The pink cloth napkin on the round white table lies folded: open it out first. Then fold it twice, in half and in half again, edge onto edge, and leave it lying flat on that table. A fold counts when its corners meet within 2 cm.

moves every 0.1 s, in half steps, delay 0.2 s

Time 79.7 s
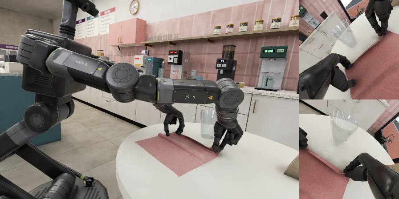C510 R565563384479598499577517561000t514541626i525548625m506552627r490543556l478542551e482509371 L532565417504600502411505455041t515483624i524427625m506427625r490460566l478460558e478508479

L503498505
L503498505t501494500i500502500m500503499
L505498504500500500500t501486499i500505499m500505498r500500497l501500498
L505498504t501481498i499508499m500508498
L502498503500500500500r500500497l501499497
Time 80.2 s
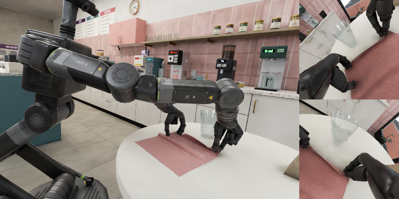C510 R565563384479598499577517561000t514541626i525548625m506552627r490543556l478542551e482509371 L533565418503600501411503455033t516477624i524430625m506430624r490460564l479460558e478508479

Lt500494499m500503500r500500497
Lt500501501m500501501l500500498
Lt499503501i501500500r500500497l500500498
Lt499504501i501500501l500500498
Lr500499499
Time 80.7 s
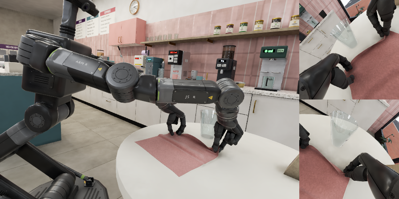C510 R565563384479598499577517561000t514541626i525548625m506552627r490543556l478542551e482509371 L534565418503600501411503455022t515471623i524435625m506435624r490460560l478460554e478508479

Ll500500501
Lr500499502
Lt500501501m500500501l501501502
Lt500502501r500500503l501501502
Ll501501502
Lt500501500i500501500m500501500r500500502l500500502
hold
hold
Lr500500501
Ll500500501
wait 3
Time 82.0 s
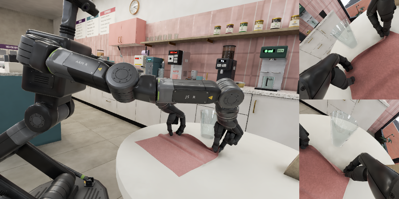C510 R565563384479598499577517561000t514541626i525548625m506552627r490543556l478542551e482509371 L534565418503600501411503455022t515473624i524436625m506435625r490459565l478460559e478508479

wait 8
R498496501502500496500
R499496498505500492500t502510497i498499500m500497497r500499502l500499501
R501498497506500491500t501496499i500509501m500507499r500500504l501499503
R502498499506500491500t501486499i500517501m500514499r500498507l501497506
R504496502505500492500t501484499i500519500m499514499l501498507
R506498506503500493500m500510500
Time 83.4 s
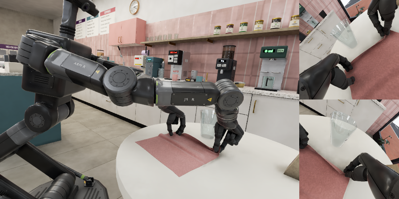C510 R567563383485599503578510562003t515538625i525554627m507558625r490542560l479540554e480513368 L534565418503600501411503455022t515473624i524436625m506435625r490459565l478460559e478508479

R508498509504500495500t500495500i499507499m500503500r500500502l500500503
R510498508504500495500t500499500i499501500r500500502
R510498508504500495500
R510498508501500494500
R508498509501500494500r500499501
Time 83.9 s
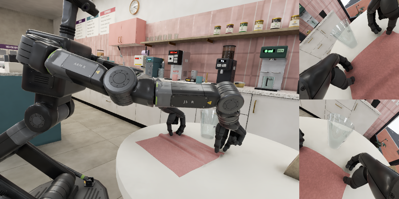C510 R570563385489599507578504562026t515526625i524567625m506567625r490541565l479539559e481510371 L534565418503600501411503455023t515473624i524436625m506435625r490459565l478460559e478508479

R505498508502500496500e517454534
R500498507e514460529
R497494507501500497500e505486511
Re499502498
hold
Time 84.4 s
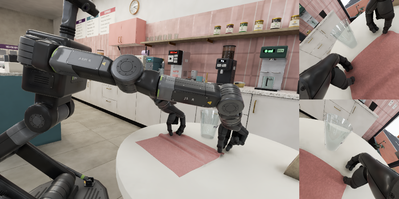C510 R573564386492599509578501562026t515526625i523567626m506567625r490540566l479539559e484502377 L534565419503600501411503455023t515473624i524436625m506435625r490459565l478460559e478508479

Lt500505500i500493500m500493500r500501501l500500501
Lt500508500i500491500m500491500
Lt500509500r500500501
Lt500507501
hold
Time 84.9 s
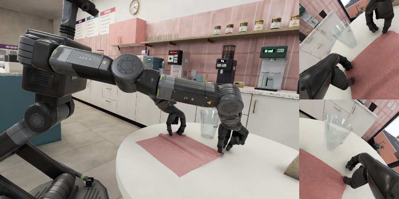C510 R573564386493599509578500562026t515526625i523567626m506567625r490540566l479539559e484502377 L534565418503600501411503455036t515479624i524428625m506427625r490460566l478460559e478508479

hold
hold
Lt500502500i500499500m500499500
R494494501t500495500i500506500m500506500e498514489 L500498504t500505500i500496500m500497500
R494492501t500491500i500510500m500510500e494526483 L504500507
R493492500t500491500e494524483 L508500509500500500500
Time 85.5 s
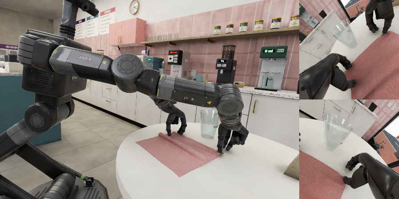C510 R573563386493599509578500562027t515526625i523568626m506568625r490540566l479539559e484504376 L534565419503600501411503455042t515483625i524426625m506425625r490460566l478460560e478508479

R492488503e496518486 L509500511
R492486503e498512489 L510498512
R494484501e499504494 L511498514t500498500
R494486501e500500496 L509500511t500497500
R493484500e498504489 L505496508
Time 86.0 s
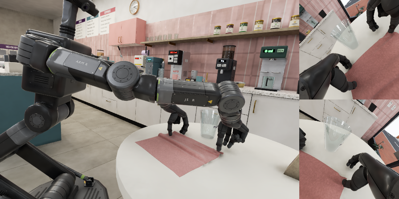C510 R572561386493599509578501562045t515517625i523577626m506577625r490540566l479539559e482508372 L537565421502600501411503455049t515487625i524423625m506423625r490460566l478460560e478508480

R479480489 L501480506t500496499
R466474479 L499462503
R455476474 L478460488494496499500t500499500
R451482474 L455468474490490499500
R448490474 L444480467490486499500
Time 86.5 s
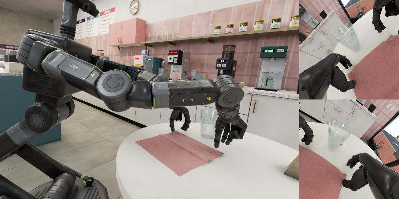C510 R566556382493599508578500562045t515517625i523577626m506577625r490540566l479539559e476517361 L536559421503600500411502454045t515483624i524423625m506423625r490460566l478460560e479505482

R447496472 L442490463490486499500
R442500468501502502500 L445496466492488498500
R440504464501504502500 L448500469493490497500
R445508469501504502500 L456504475493492497500
R455508474501504502500 L468506482496494498500
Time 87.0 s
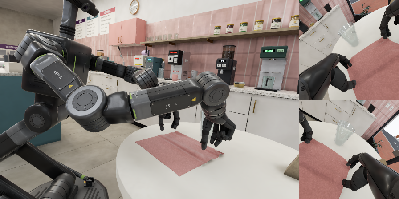C510 R550556372493599509580500560045t515517625i523577626m506577625r490540566l479539559e463527346 L520557410506599491418500443046t515484624i524423625m506423625r490460566l478460560e477508477

R472506485500504500500 L480504491
hold
hold
hold
hold
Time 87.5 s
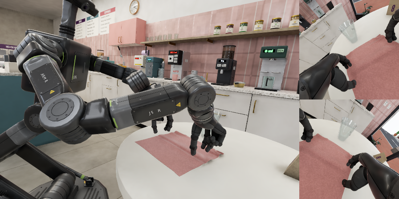C510 R545558369493599509581500559045t515517625i523577626m506577625r490540566l479539559e456529341 L517558408507599490419500442046t515484624i524423625m506423625r490460566l478460560e476510476

hold
hold
R500498500
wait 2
R498496501
hold
R497502502 L499504503
R499516506502500499500 L499518506501500497500
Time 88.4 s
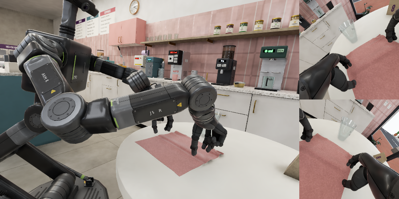C510 R546558369493599509581500559045t515517625i523577626m506577625r490540566l479539559e457529341 L517558408507599490419500442046t515484624i524423625m506423625r490460566l478460560e476510476

R500528507 L499528506
R499528506502500499500 L498530504e496510498
R497522502 L498524504
R498510501 L498510501
hold
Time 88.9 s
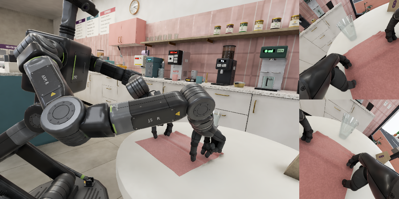C510 R546565369493599511581499559045t515517625i523577626m506577625r490540566l479539559e455532342 L518565409508599491419501442045t515484624i524423625m506424625r490460566l478460560e475512476

hold
R498500501502500499500 L498502501501500497500m500499501
hold
R497500499501500497500 L497502502
Rm500501500
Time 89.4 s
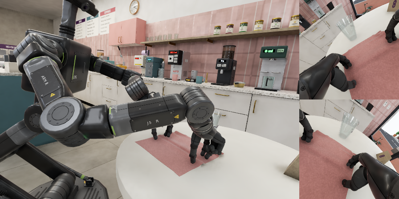C510 R546565369494599512581498559045t515517625i523577626m506576625r490540566l479539559e455532342 L518565408509599491419502442045t515483624i524423625m506424625r490460566l478460560e475512475

hold
L498502501502500499500
hold
Lm500498500
Rt500503500i500497500m500497500 Lt500497500i500503500m500502500
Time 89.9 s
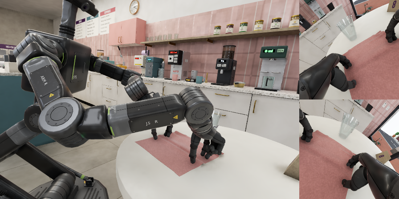C510 R546565369495599512581497559045t515517624i523577626m506577625r490540566l479539559e455533342 L518565408510599492419503442045t515483624i524423625m506423625r490460566l478460560e475512475

R498502504t500505500i500495500m500495500 L499502503498500501500t500495500i500505500m500505500
R498504504499500503500i500495500
Rt500505500i500495500m500495500 Lt500495500i500505500m500505500
Rt500505500i500495500m500495500 Lt500496500i500505500m500505500
Rt500505500i500495500 Lt500496500i500505500
Rt500505500i500494500m500496501 Lt500496500i500505500m500504500
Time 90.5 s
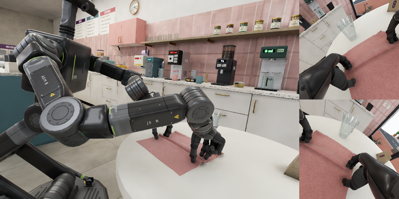C510 R546565369494599511581498559033t515521625i523569626m506569625r490540566l479539559e455532342 L518565409509599491419502442032t515478624i524431625m506430625r490460566l478460560e475512475

Rt500506500i500494500m500496501 Lt500495500i500505500m500504500
Rt500506500i500494500m500495501 Lt500495500i500505500m500504500
Rt500506500i500494500m500495500 Lt500495500i500505500m500504500
Rt500506500i500494500m500495500 Lt500495500i500505500m500504501
Rt499506500i500494500m500495500 Lt499495500i500505500m500504501
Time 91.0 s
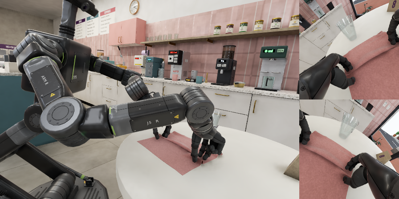C510 R546565370494599511581498559018t516528625i524560626m506563625r490540566l479539559e455532342 L518565408509599491419502442020t516473625i524438625m506436625r490460566l478460560e475512475

Rt499506499i500494499m500495500 Lt499495500i500505500m500504501
Rt499507499i500494499m500495500 Lt500495500i500505500m500505500
Rt500506500i500494500m500496501 Lt500494500i500505500m500505500
Rm500496501 Lt500494500i500506500m500505500
Rt500504500i500495499m500496501 Lt500494500i500506500m500504501
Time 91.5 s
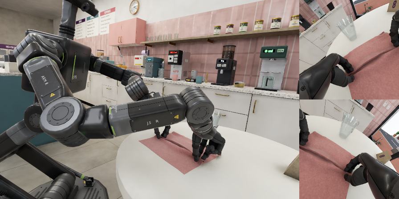C510 R546565370494599511581498559003t515536624i524552626m506556625r490540566l479539559e455532342 L518565409509599491419502442008t515466625i524445626m506443625r490460566l478460560e475512475

Rt500506499m500495500 Lt500494499i500506499m500504500
Rt500507499i500497499m500495500 Lt500494499i500505498m500504500
Rt500503499m500495500 Lt500493500m500505500
R497504499t500507498i499497499m500499500
Rt501513496i498494498m499496498r500500498l500500499 Lt500492499m500499500
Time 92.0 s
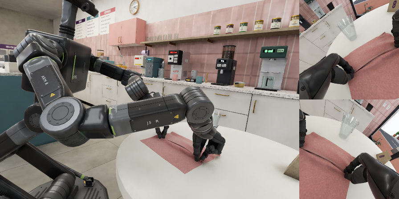C510 R546565370494599511581498559000t515536625i524548625m507549625r490540566l479539559e455532342 L518565409509599491419503442000t515461626i524452624m506449625r490460566l478460560e475512475

Rt502520494i497492497m499494497r500500497l501500497 Lt500493497i499500500m500502499
Rt502521492i497491496m499493496 Lt501487495i498503499m499505497r500500498l501500498
Rr500500497 Lt501482493i497506498m499509496r500500497
Rr500500497l500500498 Lt502482493i497507497l501500497
Rt502520493i496494498l500500498 Lr500500497
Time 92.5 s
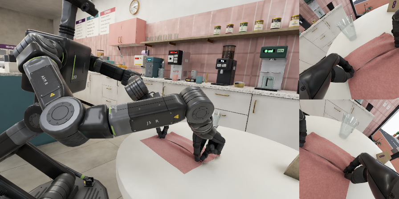C510 R546565370494599512581498559000t515538625i525545624m506550625r490540563l479539557e455532342 L518565408509599491419502442000t515456624i524450625m506451624r490460564l479460558e475512475

Rr500500497l500500498 L497502502t502485494r500500497l500500498
R498498501l501501498 L498498501l500500498
Rr500501497l500501498 Li498508497r500500497l500500498
Rl500501498 Ll500499498
Lr500499497l500499498
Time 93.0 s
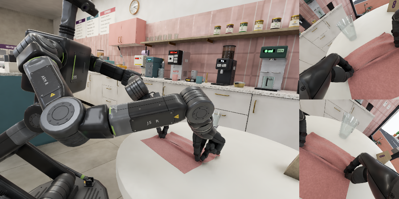C510 R546565370494599511581498559000t514538625i523548625m506550625r491540558l479540553e455532342 L518565408509599491419502442000t515455624i524450625m506451624r491460560l479460555e475512475

R498496501r499501499l500501498 Ll500499498
Rr499501499 L498498501l500499498
Lr499499498l500499498
Rr500501499
Rl500501500
R497500502t502512495i500498499m500499498r500501501l500500501 L498500504t501494497i499502499m500499499r500500501l500500501
R496504500t501493499i502517503m500515501r500499504l501498503 L498502504t500513501i500486502m501484502r500499504
R496502500500502500500t501477500i502529502m500525501r500498508l501498505 Lt500526501i500475501m501472503r500501505l501502505
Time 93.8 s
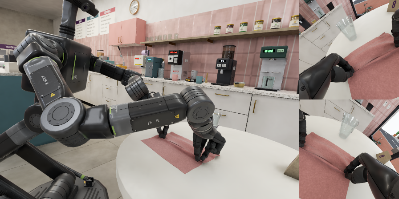C510 R546565370494599511581498559000t514538625i523548625m506550625r490542556l478542551e455532342 L518565408509599491419502442000t515455624i524450625m506452624r490458556l478458551e475512475

R496502500t500472500i500530500m500523501r500499505l501498507 L497500502t499531501i500476500m501475502r500501508l501502507
R496502500500502500500t500480500i499521497m500520500r500500503 L498502504500502500500t499525499i498481498m499475499
R493502500500504500500t500489499i498509498m500518499r500500502l500500504 L498502504498504501500t499514499i499488498m499481498r500501504l500501504
R493502500t500494499i499502499m500515499r500500502 Lt499509499i500494499m499485498
R491502501498502501500t500494500m499510500r500500502l500500501 L497500502500504500500i501498500m499492499r500500501
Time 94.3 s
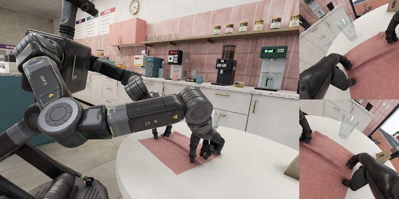C510 R545565369494599512582498557048t515515624i524580625m506577625r490541563l479539558e454533341 L518565409509599491418502443047t515484624i523423625m506421625r490459565l479460558e476513476

R490500499498504501500m500500501r500500502 L497500502t500504500m500502501
R489500497500504500500t500499501m500501501 L497500502500504500500t500495501m500501502
R489500497500504500500t501508500i500498500m500498500r500499500l500500499 L497500502500506500500t500488500i500503500m501504501r500500498l500500499
R488502500500506500500t501515499i500495500m500496500r500500497l500500497 L497500502500506500500t500482499i499506500m500506500r500500497l501500497
R490502499t501519498i499492500m500492500l501500497 L498500504500504500500t501482498i499507500m500508500
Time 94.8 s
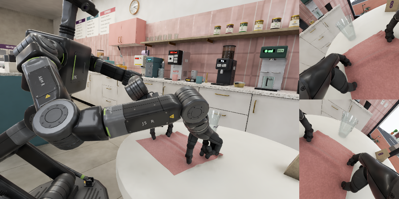C510 R543565369495599511584498554056t515513624i524580625m506588625r490540566l479539560e452534340 L517565409508599490416502446055t515486624i524420625m506412625r490460566l478461559e476513478

R490502499500504500500t501513498r500500497 L498500504500504500500t501489499r500500497l501499497
R490500499500504500500t500505500i500496500m500495500r500500497l501501497 L498500504500504500500t500497500i500504500m500504500r500500497l501499497
R490500499500504500500i500498500m500496500 L497500502500504500500m500504500
R490500499499504503500t499498501m500498500r500500497 L497500502500504500500t499503501r500500497l500500498
R493500500499504503500t500498501r500501498l500501498 L497500502500504500500r500499498l500499499
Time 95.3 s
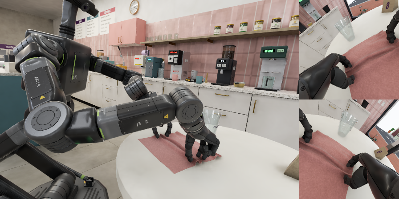C510 R541565368496599512586497550032t516529623i523572625m506580624r490540561l479540555e449535338 L517565410508599490414502449032t516470623i523428625m506419624r490460561l479460555e477513479

R494500501t500498501m500499501l500500499 L497500502498504501500t500503501r500499499
R494500501500502500500t500498501r500501500l500500501 Lr500499501l500500501
Rt500498500i501500500r500500502 L497500502r500500502l500501502
R496502500r500500503l500499502 Lm500500501r500500503l500501503
Rl500499502 Lt499502500
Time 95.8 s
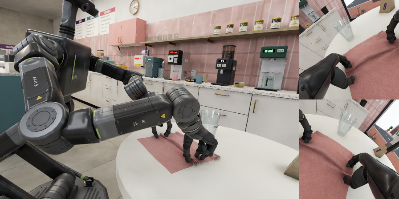C510 R540565368496599512588498548034t515527624i523571625m506579625r490541560l479540554e448535337 L517565410508599490413502451033t516472624i523428625m506421624r490459560l479460554e477513481

Rt500499500r500500502l500499502 Lr500500502l500500502
Rr500500502 Lr500500502
Rl500500501
R498498501500500500500 Ll500500501
Rl501500501
Rr500500501
hold
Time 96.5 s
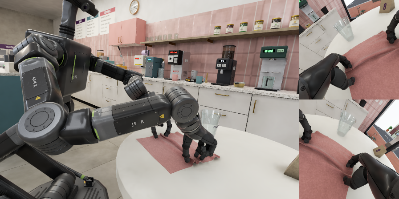C510 R540565368496599513587497548035t515525624i524571625m506579625r490541565l479539558e447535337 L517565410508599490413502451034t515474624i523428625m506421625r490459564l478460558e477513481

hold
Rt500497501i500502501m500501500 Lt500503501i501498501m500499501r500501501
R498500501498500501500t500489501i500509501m500505500l500500501 Lt500511501i501491501m500495501l501500501
Rt500482500i500515500m500509500r500499501 L498500501t500519500i500485500m500491500r500500502
Rt500481500i500515500m500509500l500500501 Lt500519500i500485499m500490500
R497502502t500483499m500507500 Lt500516499m500490500
Rt500488499m500505500 Lt500512499i500496500m500493500
Rt500490500m500505501 Lt500510499m500493500
